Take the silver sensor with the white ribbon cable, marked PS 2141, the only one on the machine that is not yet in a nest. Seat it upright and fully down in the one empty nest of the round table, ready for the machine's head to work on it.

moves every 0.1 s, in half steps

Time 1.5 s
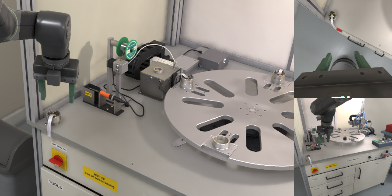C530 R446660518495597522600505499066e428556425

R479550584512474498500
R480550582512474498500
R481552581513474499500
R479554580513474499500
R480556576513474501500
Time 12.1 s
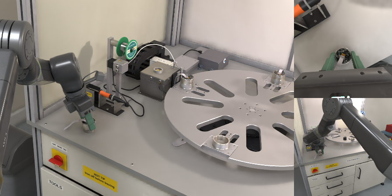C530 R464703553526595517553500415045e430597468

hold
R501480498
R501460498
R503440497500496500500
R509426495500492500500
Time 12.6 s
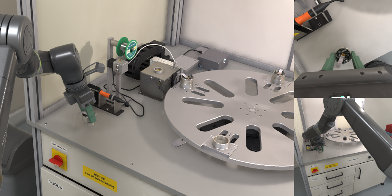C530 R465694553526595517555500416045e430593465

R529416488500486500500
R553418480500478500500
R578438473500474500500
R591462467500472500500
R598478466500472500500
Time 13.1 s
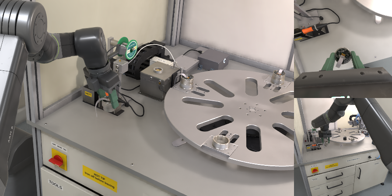C530 R483678546521595522573500431045e439582456

R601484463500474500500
R601486463500474500500
R599486462501472498500
R599486462501472498500
R601486463500474500500
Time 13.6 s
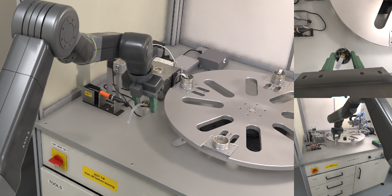C530 R511675536515595527588500453045e455580450

R601488463500474500500
R598488464500472500500
R598486464500472500500
R599488462500472500500
R599488462501472498500
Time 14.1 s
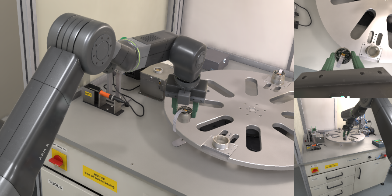C530 R540672526507595530598500478045e472585446

R598488464501474498500
R591492465500480500500
R584500469500486500500
R566512475501492498500
R544520481
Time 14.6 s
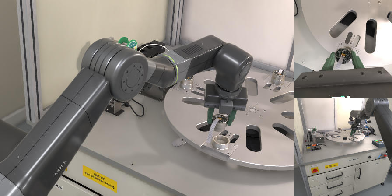C530 R562673518502595531600500492045e488597444

R522520489
R506516496
R498508499
hold
R498498499
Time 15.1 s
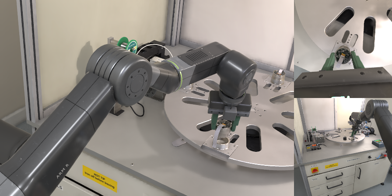C530 R564676518503595531600500492045e490600444

hold
hold
hold
R496496499
R496496500
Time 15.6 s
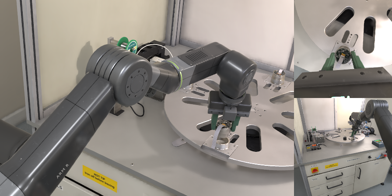C530 R564676518503595531600500492045e490600444

R496496500
hold
hold
hold
hold
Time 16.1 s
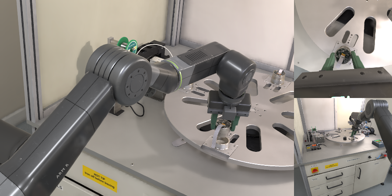C530 R564676518503595531600500492045e490600444

hold
hold
R498498499
R500502500
R500506500500498500500
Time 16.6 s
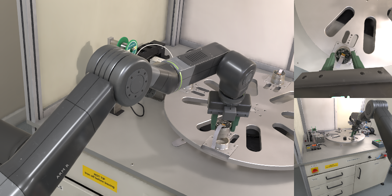C530 R564677518503595531600500492045e490600445

R501508498
R501506498
R500506500
R500508500
R498508499
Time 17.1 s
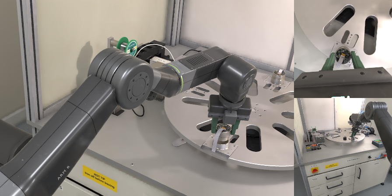C530 R565680518502595531600500493045e491602445

R499506497
R498506499
R498508499
R496508499
R497506497
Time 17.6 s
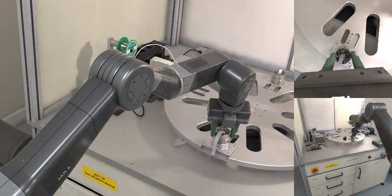C530 R565683518502595531600500493045e491603445

R498504499
R498506499
R498508499
R499506497
R497506497
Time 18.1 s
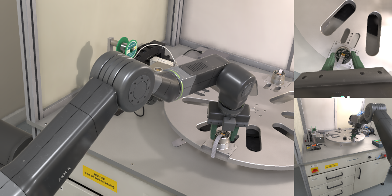C530 R565686518502595531600500493045e492604446

R496504499
hold
R498502499
hold
hold
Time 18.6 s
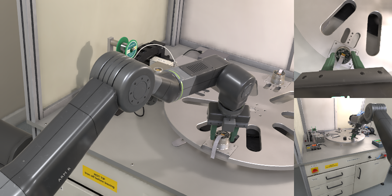C530 R565686518502595531600500493045e492604446

R498498499
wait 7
R498498499500500500527
hold
hold
hold
hold
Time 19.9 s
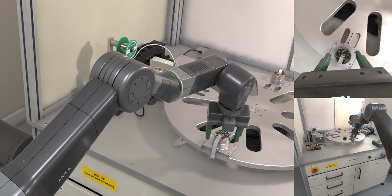C530 R565686518502595531600500493072e492604446

hold
R497494497
R497478490
R496458483
R491440473
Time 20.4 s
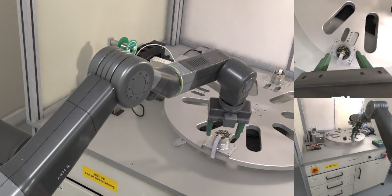C530 R564680516502595531600500493072e491601444

R484428464
R475426455
R470432451
R472446457
R477460467
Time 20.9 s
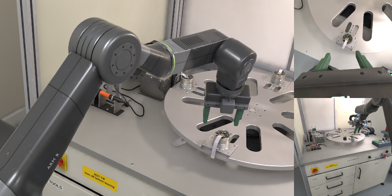C530 R558662504503595531600500493072e484583434

R486478481
hold
hold
hold
hold
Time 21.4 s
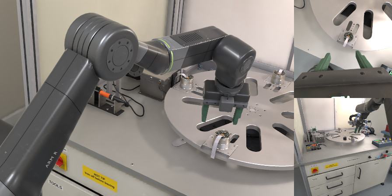C530 R557661503502595531600500493072e482580432

hold
hold
hold
hold
hold
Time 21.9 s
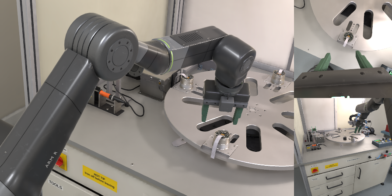C530 R557661503502595531600500493072e482580432

done
